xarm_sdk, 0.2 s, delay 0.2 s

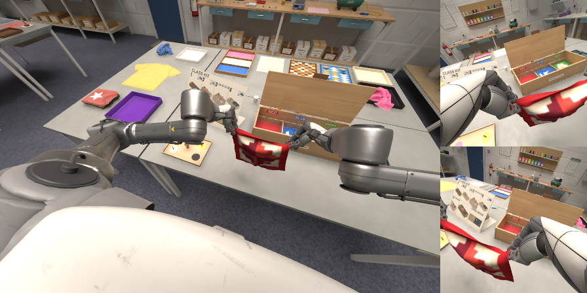R 511 -108 306, 0 36 -93, 100 2 1, 0, tips 17 44 135, 21 57 136, 7 49 134, -12 52 131. L 512 109 298, 2 -36 -93, -100 -2 -1, 0, tips 17 -44 135, 24 -56 136, 7 -53 136, -11 -51 131. Base. Head 20 54. Camera 124 24 741, 54 20 -82, 34 -94 0
right.set_servo_cartesian([511.2, -107.8, 305.8, 179.6, -21.1, 91.1])
right.set_gripper_position(0)
right.move_thumb(17.3, 43.6, 135.1)
right.move_index(21.4, 57.0, 136.4)
right.move_middle(6.6, 48.7, 133.9)
right.move_ring(-11.7, 51.5, 130.9)
left.set_servo_cartesian([512.1, 109.3, 298.3, -179.3, -21.2, -89.4])
left.set_gripper_position(0)
left.move_thumb(17.3, -43.6, 135.0)
left.move_index(23.8, -56.3, 136.2)
left.move_middle(7.2, -52.7, 136.1)
left.move_ring(-11.2, -51.1, 131.5)
base.move(0.0, 0.0, 0.0)
head.move(20.1, 54.5)

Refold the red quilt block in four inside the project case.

right.set_servo_cartesian([509.9, -112.4, 302.9, 179.9, -20.0, 90.2])
right.move_thumb(20.0, 70.1, 124.1)
right.move_index(20.8, 38.6, 128.9)
right.move_middle(5.9, 44.7, 131.7)
right.move_ring(-11.7, 51.4, 130.8)
left.set_servo_cartesian([510.0, 110.3, 302.9, -180.0, -19.7, -90.2])
left.move_thumb(19.9, -69.1, 124.1)
left.move_index(21.5, -41.2, 129.8)
left.move_middle(6.2, -44.7, 132.0)
